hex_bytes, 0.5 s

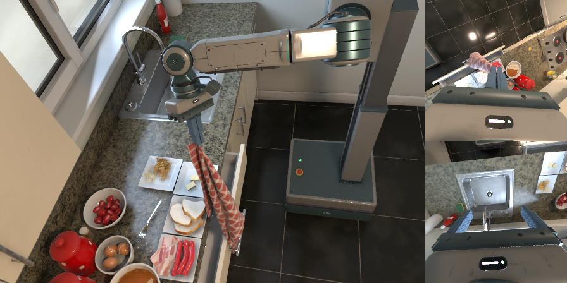R -270 646 1237, 0 100 0, -20 0 -98, 110. L -143 681 521, 5 90 -44, -66 -31 -69, 1. Camera 2176, -12 80 59, 99 15 0

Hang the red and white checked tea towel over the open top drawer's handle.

8008008008008008000007A57B994C85087486DFFF
